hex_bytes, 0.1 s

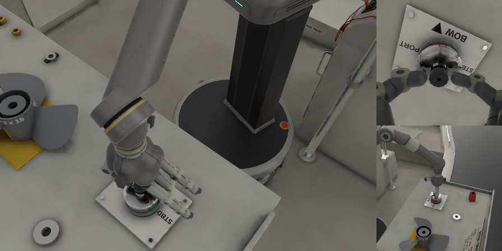R -104 731 345, 0 100 0, 94 0 -34, 35, tips 0 -30 158, 30 123 159, 0 28 160, -30 124 157. Camera 816, 1 82 58, 100 -1 0

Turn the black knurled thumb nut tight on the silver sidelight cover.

8068017FF80280056DCE780083D8018008008008007BE801800800800
